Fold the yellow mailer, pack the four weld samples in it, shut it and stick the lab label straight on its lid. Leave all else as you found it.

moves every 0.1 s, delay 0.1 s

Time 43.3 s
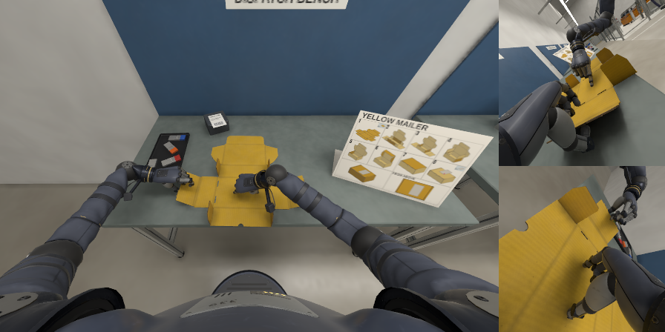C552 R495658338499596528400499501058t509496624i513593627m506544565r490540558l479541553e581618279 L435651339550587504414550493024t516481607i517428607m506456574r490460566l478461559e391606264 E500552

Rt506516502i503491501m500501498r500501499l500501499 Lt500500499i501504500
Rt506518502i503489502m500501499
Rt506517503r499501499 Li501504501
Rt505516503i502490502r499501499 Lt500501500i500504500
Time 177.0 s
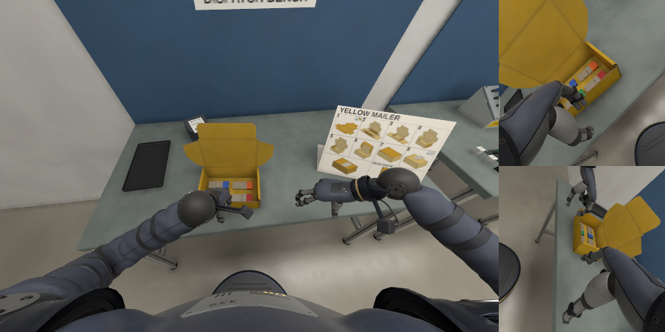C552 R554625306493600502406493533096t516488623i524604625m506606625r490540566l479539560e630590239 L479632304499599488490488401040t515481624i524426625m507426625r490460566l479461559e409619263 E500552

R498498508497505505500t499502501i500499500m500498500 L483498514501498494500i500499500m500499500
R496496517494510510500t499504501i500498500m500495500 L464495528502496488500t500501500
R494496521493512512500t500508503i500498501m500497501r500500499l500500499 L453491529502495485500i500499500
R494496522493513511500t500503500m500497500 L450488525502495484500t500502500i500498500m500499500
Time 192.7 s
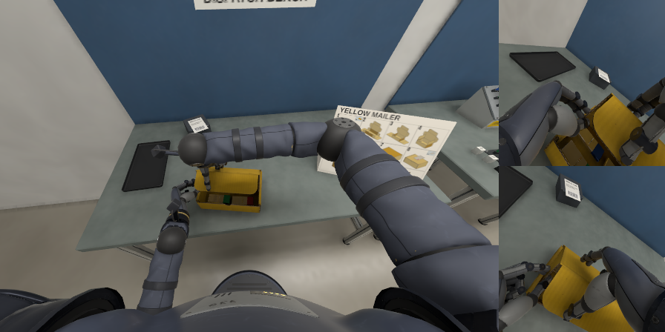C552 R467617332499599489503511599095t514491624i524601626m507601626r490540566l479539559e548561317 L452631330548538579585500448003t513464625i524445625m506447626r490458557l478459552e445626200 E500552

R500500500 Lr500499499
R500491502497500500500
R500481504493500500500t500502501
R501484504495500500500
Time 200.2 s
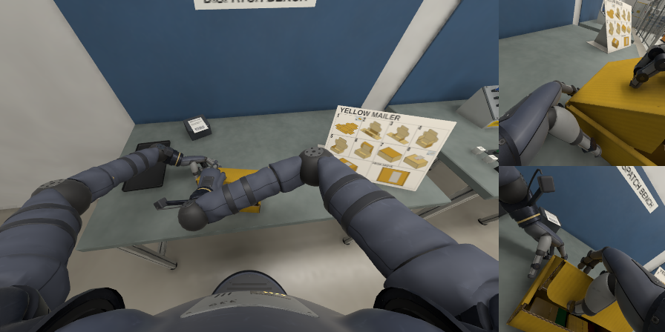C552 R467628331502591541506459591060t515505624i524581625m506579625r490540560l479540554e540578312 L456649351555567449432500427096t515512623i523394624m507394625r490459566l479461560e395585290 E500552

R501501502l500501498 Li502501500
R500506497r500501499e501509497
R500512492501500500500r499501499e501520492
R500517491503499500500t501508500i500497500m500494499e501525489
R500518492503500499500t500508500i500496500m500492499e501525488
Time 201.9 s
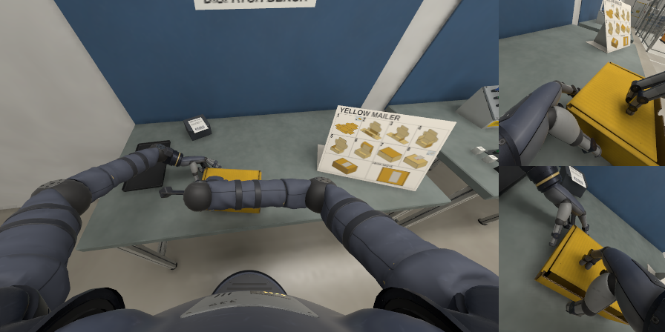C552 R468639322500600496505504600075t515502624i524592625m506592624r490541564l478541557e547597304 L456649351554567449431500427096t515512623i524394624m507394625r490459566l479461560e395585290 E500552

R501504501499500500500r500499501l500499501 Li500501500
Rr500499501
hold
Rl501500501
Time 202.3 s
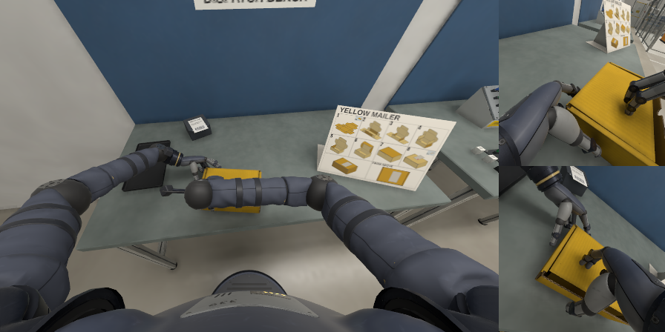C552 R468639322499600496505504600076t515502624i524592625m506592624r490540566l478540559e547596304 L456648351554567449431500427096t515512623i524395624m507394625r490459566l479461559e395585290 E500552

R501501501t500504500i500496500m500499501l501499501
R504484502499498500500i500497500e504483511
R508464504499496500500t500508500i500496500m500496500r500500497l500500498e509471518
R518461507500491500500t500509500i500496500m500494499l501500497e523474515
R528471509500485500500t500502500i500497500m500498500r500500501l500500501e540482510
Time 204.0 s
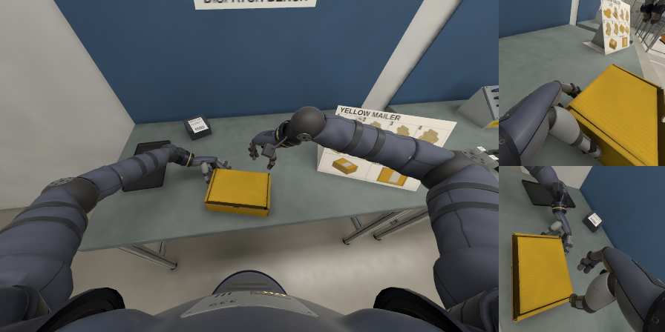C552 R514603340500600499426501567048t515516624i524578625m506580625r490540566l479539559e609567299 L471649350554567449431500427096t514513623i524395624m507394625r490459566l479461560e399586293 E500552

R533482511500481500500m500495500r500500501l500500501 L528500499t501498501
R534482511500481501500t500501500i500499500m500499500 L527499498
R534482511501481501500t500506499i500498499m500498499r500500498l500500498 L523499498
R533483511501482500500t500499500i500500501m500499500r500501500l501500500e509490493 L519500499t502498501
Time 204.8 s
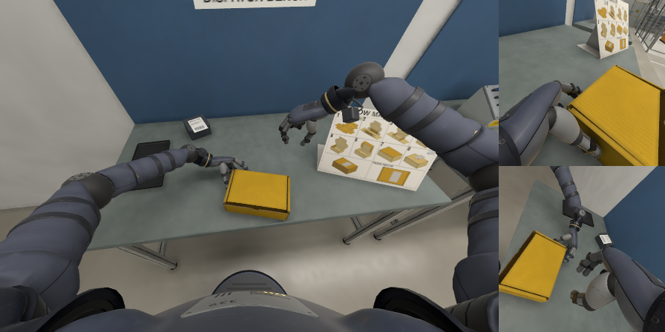C552 R536591348499600500404499530035t515522625i524572625m506573625r490540566l479539559e617561292 L486648350554567449431500427096t515512623i524395624m507394625r490459566l479461560e404587296 E500552

hold
Rt500499500m500499500 Lt501499500
R501500500
R501501500
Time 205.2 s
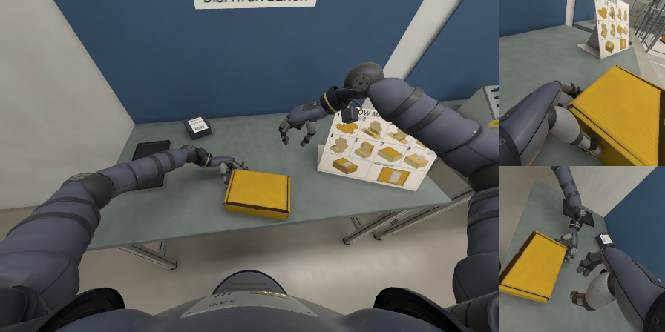C552 R536591348500600500404500530035t515522624i524572625m506572625r490540566l479539560e617561292 L486648350554567449431500427096t515512623i524395624m507394625r490459566l479461560e404587296 E500552

L500500499t501500500
hold
hold
hold
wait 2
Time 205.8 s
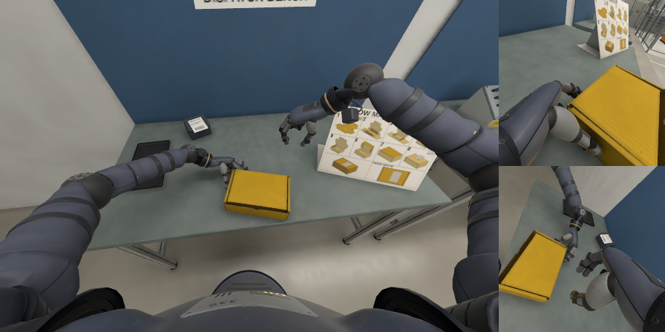C552 R536591348500600500405500530035t515522624i524572625m506572625r490540566l479539560e617561292 L486648350554567449431500427096t516512623i524395624m507394625r490459566l479461560e404587296 E500552

hold
Lt500500499
hold
Lt500501499
Lt499500501
hold
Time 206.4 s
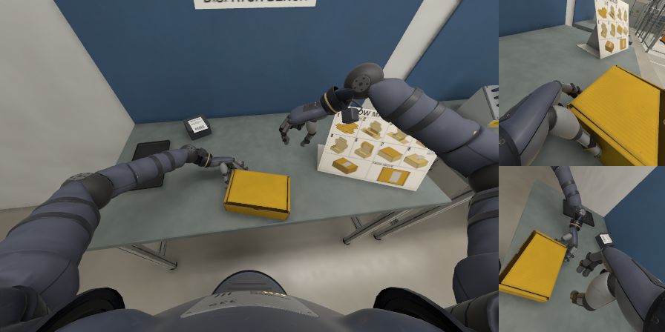C552 R536591348500600500405500530035t515522624i524572625m506572625r490540566l479539560e617561292 L486648350554567449431500427096t515512622i524395624m507394625r490459566l479461560e404587296 E500552

hold
L497498502500501500500
L485488511501504500500
L473477520502505501500t500499500i500502501
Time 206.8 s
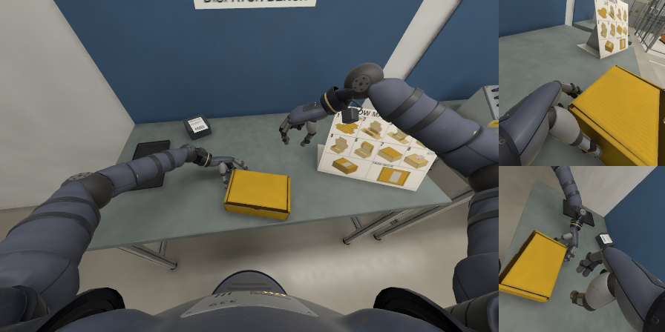C552 R536591348500600500405500530035t515522624i524572625m506572625r490540566l479539560e617561292 L483646351553567448429500429096t515512623i524395624m507394625r490459566l479461560e405586297 E500552

L473474522505499503500t500498501m499502500
L479478519508492505500t500496501i500504501m499504500
L485481515510488505500t500495502i500505501m500502500r500500499
L489483513511486505500t500492502i500506501m500503500r500500497l500500498
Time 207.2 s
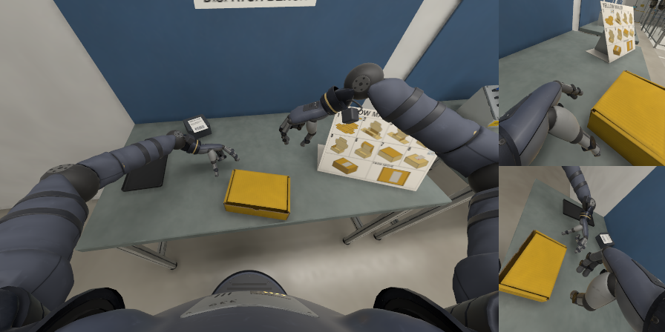C552 R536591348500600500405500530035t515522624i524572625m506572625r490540566l479539560e617561292 L474636360553575460436504423096t515509624i524399625m506397625r490459566l479461560e397578295 E500552

L490484512511486506500t500499500i500501500m500501500r500501500l501500500
L490485513510486506500t500496501i500501501m500503501r500500499l500500499
L491485513510486506500t500500499i500501499m500503500r500500501l500500501e487468498
L492485512511487506500t500499500i500501500m500501500e492456503
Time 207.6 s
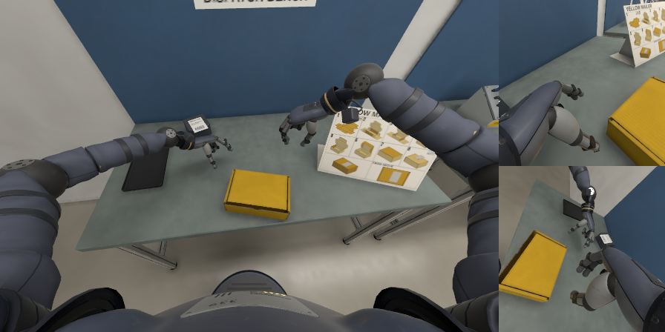C552 R536591348500600500405500530035t515522624i524572625m506572625r490540566l479539560e617561292 L469630367551585484453512412088t515504625i524402626m506400626r490460565l479461559e390567293 E500552

L493486511510488505500t500496501i500502500m500502500r500500499l500499499e500448508
L494488510509488504500t500498500i500503500m500504500r500500501l500500501
L493488511509488505500t500498499
L491487512510487506500t500501499m500504500
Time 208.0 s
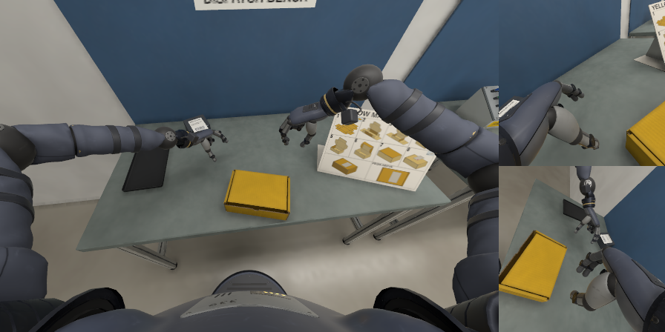C552 R536592348500600500405500530035t515522624i524572625m506572625r490540566l479539560e617562292 L466625373546589506469522408081t515501625i524406626m506403626r490460566l478461560e393544298 E500552

L489485513511486506500t500499499i500502499m500504499e525456510
L489485513511486507500t500496500i500503500m500505500e515475504
L491487513510486507500i500504500m500505500e510487503
L491487513510486507500t500496500i500505500m500505500e508492503
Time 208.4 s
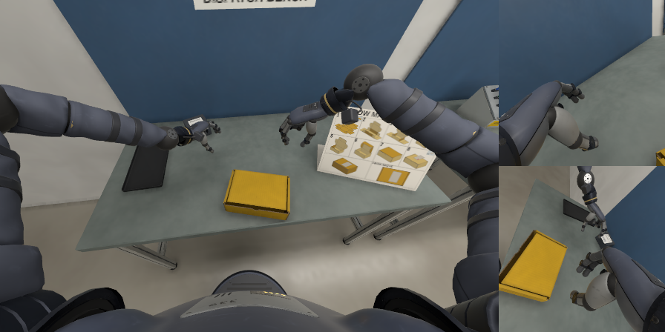C552 R536592348500600500405500530035t515522624i524572625m506572625r490540566l479539560e617561292 L461618379534590529486536408074t515498625i524409626m506409625r490460566l478461560e400531300 E500552

L492487513510486506500t500496500m500505500e506497503
L493487513510486506500t500496500i500504500m500504500e504503503
L494487513511486506500t500496500i500505500m500505500e502510504
L494487513511486506500t500496500m500503500e502513505
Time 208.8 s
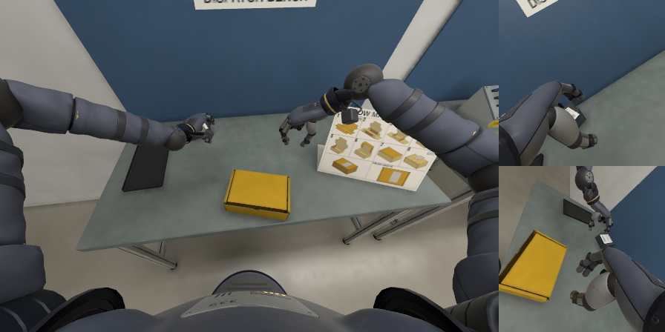C552 R536592348500600500405500530035t515522624i524572625m506572625r490540566l479539560e617561292 L457612386517586549502549413064t515494625i524415626m506415625r490460566l478461560e402532301 E500552

L492486514511486506500t500496500i500505500m500504500e502515505
L492486514511486506500t500496500i500503500e503520506
L493487514511486506500t500496500i500504500m500505500e503523506
L493487514511486506500t500496500e504525506
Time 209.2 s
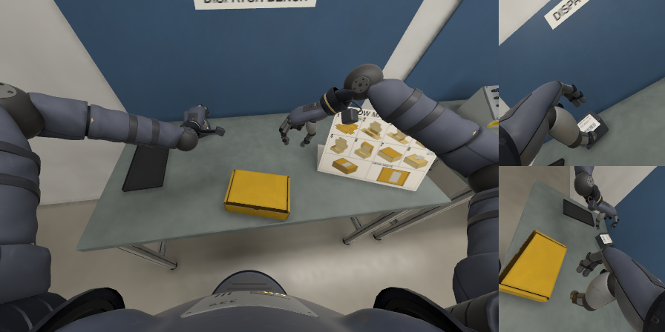C552 R536592348500600500405500530035t515522624i524572625m506572625r490540566l479539560e617561292 L453605393496577563514563424055t515489625i524419625m506419625r490460566l478461560e403540304 E500552

L493487514511486505500t500496500i500504500m500504500e506526506
L492487515511486506500t500496500e510524507
L491487515511486506500t500496500i500505500m500504500
L492487515511486506500t500496500
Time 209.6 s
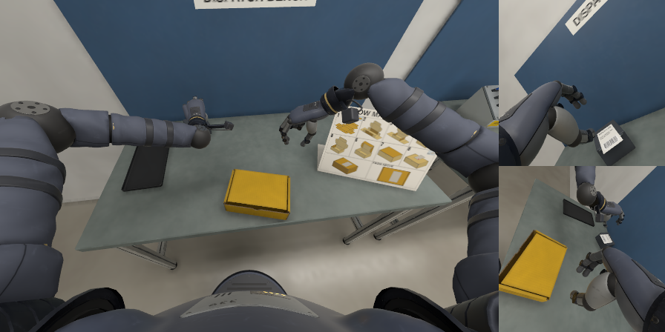C552 R536591348500600500405500530035t515522624i524572625m506572625r490540566l479539560e617561292 L448599399475565572523576439045t515484625i524424626m506424625r490460566l478461560e408549307 E500552

L493487514511486506500t500496500i500505500m500505500
L494487514511486506500t500496500i500503500
L495490511509489504500m500501500r500500499l501500499
Lt500493499i500504499m500503499r500500498l501499498
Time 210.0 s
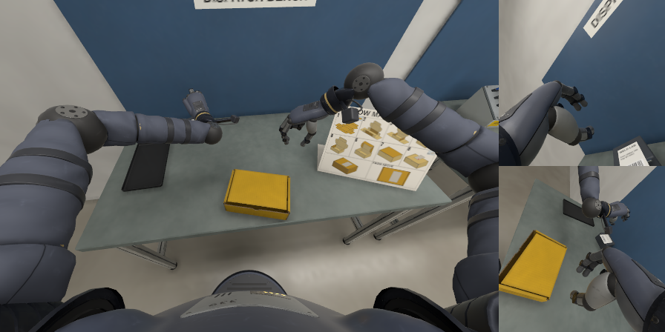C552 R536591348500600500405500530035t515522624i524572625m506572625r490540566l479539560e617561292 L444593405456551574526586456036t515480625i524428626m506428625r490460566l479461560e417553311 E500552

L499499501501499501500t500498500i500500499m501500500r499500500l501500500
R499499499 Li500499500r500500501l500500501
Lm500499500r500500501
Lt500501500
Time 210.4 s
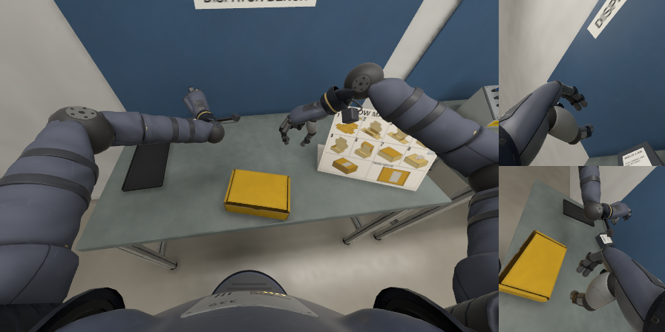C552 R536591348500600500405500530035t515522624i524572625m506572625r490540566l479539560e617561292 L444593406455550574526587457034t515477625i524428625m507428625r490460566l479461560e418553312 E500552

L500501500
R500504500 L500504500
R500510500e500510500 L499510500e501508500
R500517500e500519500 L500517500e501515500
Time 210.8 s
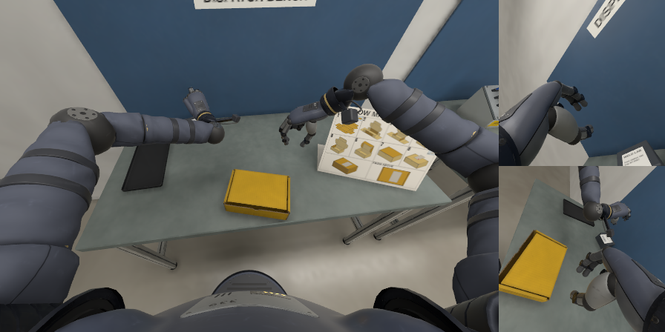C552 R536592348500600500404500530035t515522624i524572625m506572625r490540566l479539560e617562292 L444594406455550574526586457035t515478624i524428625m506428625r490460566l479461560e418554312 E500552

R500523500e500523500 L500523500e501522500
R500527500e500524499 L500526500e501525500
R500523500e500521499 L500523500e501522500
R500517500e500516500 L500517500e501517500
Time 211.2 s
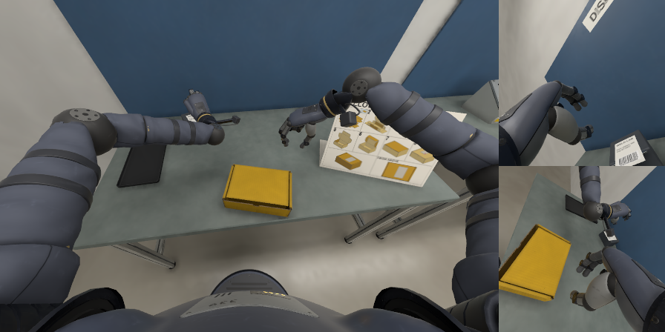C552 R536594347500600500405500530035t515522624i524572625m506572625r490540566l479539560e617563291 L444595406455550574526586457035t515478624i524428625m506428625r490460566l479461560e419555312 E500552

R500515499e500515500 L500516499e500516500
R500514499e500515500 L500515499e500515500
R500515500e500515500 L500514500e500515500
R500514500e500514501 L500513500e500514500
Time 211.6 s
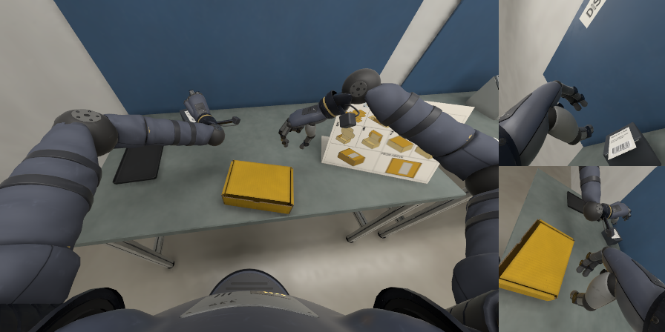C552 R536594348500600500405500530035t515522624i524572625m506572625r490540566l479539560e617563292 L444595406455550574526587457035t515478624i524428625m506428625r490460566l479461560e419555312 E500552

R500518500e500518500 L500518500e500518500
R500518500e500519500 L500518499e500519500
R500518500e500518500 L500518500e500518500
R500517500e500518500 L500517500e500518500
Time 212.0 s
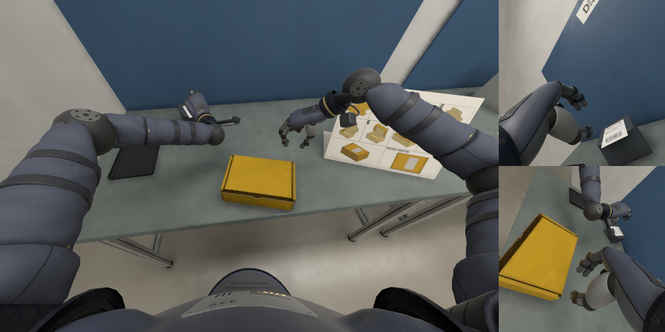C552 R536594348500600500404500530035t515522624i524572625m506572625r490540566l479539560e617563292 L444595406455550574526586457035t515478624i524428625m506428625r490460566l479461560e419555312 E500552

R500514500e500516501 L500514500e499515500
R500508500e500512501 L500508500e499510500
R500502499
hold
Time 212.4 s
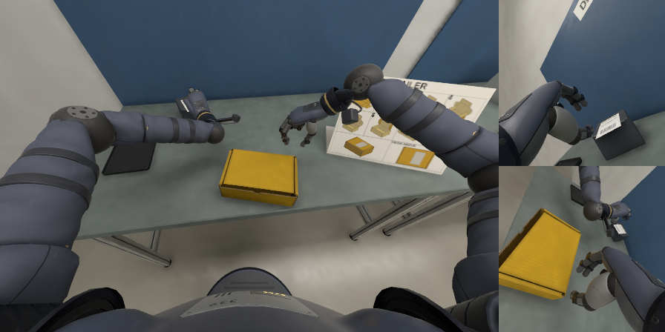C552 R536591347500600500405500530035t515522624i524572625m506572625r490540566l479539560e617561292 L444593406455550574526586457035t515478624i524428625m506428625r490460566l479461560e418553312 E500552

hold
hold
L499503501501500500500
L496518507504500502500i500501500
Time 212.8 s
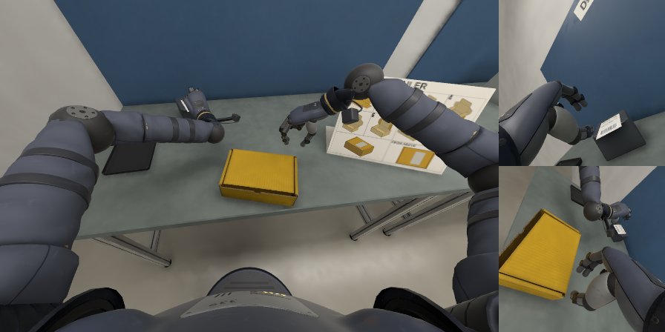C552 R536591347500600500405500530035t515522624i524572625m506572625r490540566l479539560e617562292 L444593406455550574526587458035t515478624i524428625m506428625r490460566l479461560e419553312 E500552

L493534514506499504500t500499500i500499500m500499500
L492539519507499504500t500495499i500502500m500502500r500500499l500500499
R500500501 L492534520507500504500t500498500r500500499
L491522518505500503500t500494499i500503500
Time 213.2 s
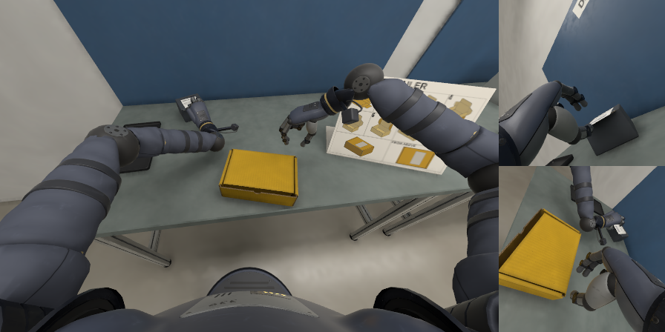C552 R536591347500600500405500530035t515522624i524572625m506572625r490540566l479539560e617562292 L440608413452540578521592466030t515475624i524430625m506430625r490460566l479461559e428569312 E500552

L489510517t500500501m500502500r500500501e514522496
L489503518t500496500i500502500m500502500r499500500
L489502517t500502500i500501500m500501500r500500501l500500501
L494501511
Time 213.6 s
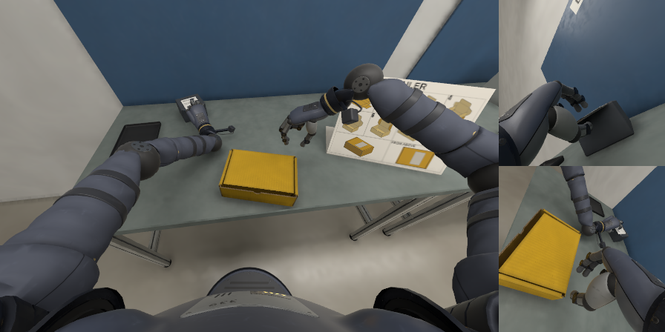C552 R536591348500600500405500530035t515522624i524572625m506572625r490540566l479539560e617562292 L436611421451538579520593468026t515473624i524432625m506432625r490460566l478461559e433576312 E500552

Li500499500
hold
Lt500497500i500504500m500503500
Lt500496500m500504500
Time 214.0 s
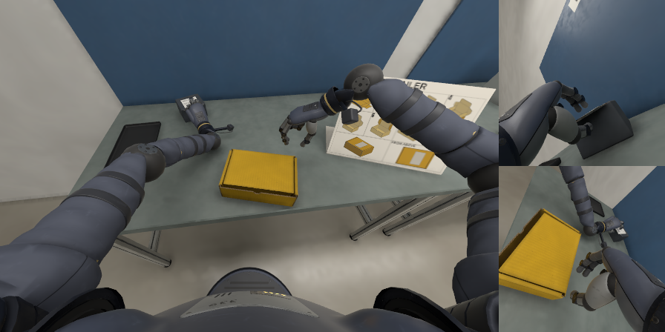C552 R536591348500600500405500530035t515522624i524572625m506572625r490540566l479539560e617562292 L435611422451538579520593468027t515474624i524432625m506432625r490460567l478461560e436577312 E500552

Li500505500
Lt500497500i500505500m500504500
Lt500497500i500505500m500504500
Lt500497500i500505500m500504500
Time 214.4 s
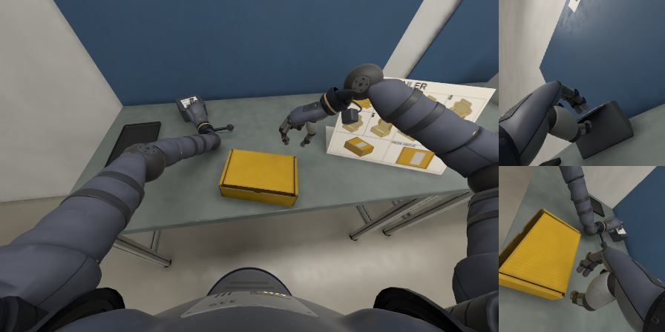C552 R536592348500600500405500530035t515522624i524572625m506572625r490540566l479539560e617562292 L435611422451538579520593468017t515470624i524439625m506438625r490460567l478461560e436577311 E500552

Lt500497500i500505500m500504500
Lt500497500i500505500m500504500
Lt500497500i500505500m500504500
Lt500497500i500506500m500504500
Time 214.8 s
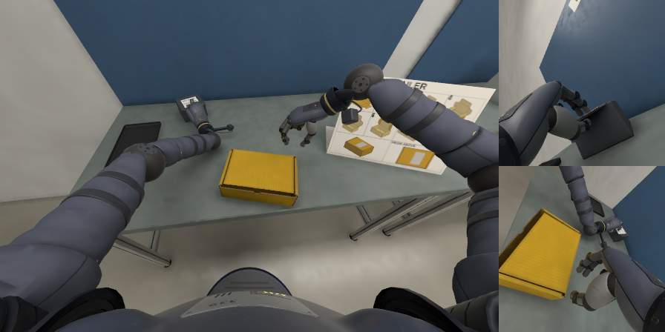C552 R536592348500600500405500530035t515522624i524572625m506572625r490540566l479539560e617562292 L435611422451538579520593468008t515466624i524444626m506443625r490460567l478461560e436577311 E500552

Lt500496500i500500499m500504500
Lm500504500
Lt500496500i499499499m500504500
Lt500496500m500499500
